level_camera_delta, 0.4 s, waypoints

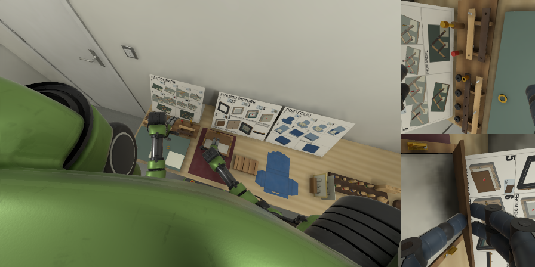R 106 900 325, 27 53 80, 16 -85 50, 1, tips 0 -10 145, 12 9 147, -12 9 147. L -183 807 376, 18 85 50, -28 53 -80, 126, tips 0 75 145, 12 -74 147, -12 -74 147. Base. Camera 1017, 0 92 39, 100 0 0

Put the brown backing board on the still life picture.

R500506498494500503507t500497500i500503500m500503500 L500500500 B500500500
